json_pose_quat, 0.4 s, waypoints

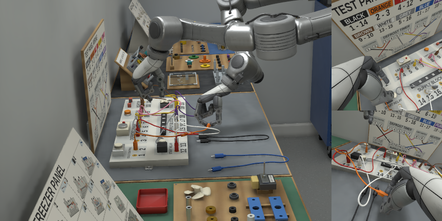R 580 35 34, 6 31 -95, 98 -19 0, 0, tips 18 40 122, 19 62 123, 7 49 68, -11 47 60. L 751 159 192, -30 -25 -92, -95 2 30, 11, tips 15 -31 134, 16 -70 135, 7 -47 80, -11 -44 71. Base. Camera 664 1783 734, 3 -94 -34, -100 -2 -5
{"right": {"position": [0.580, 0.035, 0.034], "rotation": [0.100, -0.762, -0.628, -0.124], "gripper": 0.000, "thumb": [0.018, 0.040, 0.122], "index": [0.019, 0.062, 0.123], "middle": [0.007, 0.049, 0.068], "ring": [-0.011, 0.047, 0.060]}, "left": {"position": [0.751, 0.159, 0.192], "rotation": [0.196, 0.699, -0.687, -0.021], "gripper": 0.011, "thumb": [0.015, -0.031, 0.134], "index": [0.016, -0.070, 0.135], "middle": [0.007, -0.047, 0.080], "ring": [-0.011, -0.044, 0.071]}, "base": [0.000, 0.000, 0.000]}

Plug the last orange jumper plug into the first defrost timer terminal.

{"right": {"position": [0.584, 0.045, 0.086], "rotation": [0.203, -0.704, -0.644, -0.220], "thumb": [0.019, 0.055, 0.116], "index": [0.022, 0.048, 0.116]}, "left": {"position": [0.670, 0.165, 0.194], "rotation": [0.317, 0.761, -0.561, 0.082], "ring": [-0.011, -0.043, 0.071]}}
